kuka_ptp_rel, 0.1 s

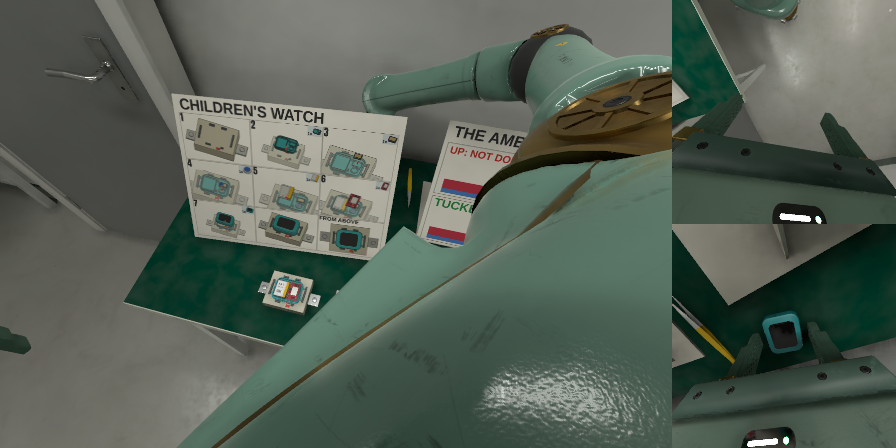R joints 50 66 -78 74 98 -67 96, 401 -505 17, 0 0 -100, 93 38 0, 64. L joints 51 40 -43 116 133 -157 124, 411 221 237, 0 0 -100, 0 100 0, 110. Torso joints 408. Base. Camera 91 -49 629, 36 -37 -86, -72 -70 0

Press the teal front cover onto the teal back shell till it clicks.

R: PTP_REL {A1 0.00, A2 -0.04, A3 0.00, A4 -0.08, A5 0.02, A6 0.01, A7 -0.05}
